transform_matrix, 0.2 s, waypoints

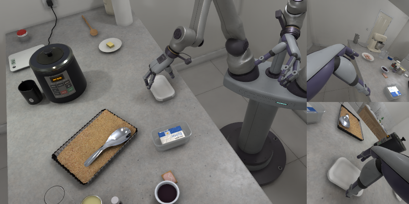R 396 -464 73, -10 -11 -99, 76 -65 0, 106, tips 16 -12 136, 28 115 137, 6 115 138, -11 31 88. L 375 -18 266, 67 -47 -57, -62 -78 -9, 106, tips 17 12 136, 28 -115 137, 6 -116 138, -18 -116 134. Camera 1157 -7 930, -55 -37 -75, -46 88 -10
right matrix: 0.641 0.761 -0.100 0.396 0.753 -0.648 -0.111 -0.464 -0.149 -0.004 -0.989 0.073; gripper: 0.106; thumb: 0.016 -0.012 0.136; index: 0.028 0.115 0.137; middle: 0.006 0.115 0.138; ring: -0.011 0.031 0.088
left matrix: 0.396 -0.623 0.675 0.375 -0.416 -0.777 -0.473 -0.018 0.818 -0.094 -0.567 0.266; gripper: 0.106; thumb: 0.017 0.012 0.136; index: 0.028 -0.115 0.137; middle: 0.006 -0.116 0.138; ring: -0.018 -0.116 0.134

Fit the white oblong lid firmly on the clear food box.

right matrix: 0.642 0.760 -0.102 0.388 0.752 -0.650 -0.112 -0.471 -0.151 -0.005 -0.988 0.058; thumb: 0.016 -0.011 0.136; index: 0.028 0.115 0.138; middle: 0.005 0.116 0.138
left matrix: 0.397 -0.621 0.675 0.375 -0.416 -0.778 -0.471 -0.018 0.818 -0.094 -0.567 0.266
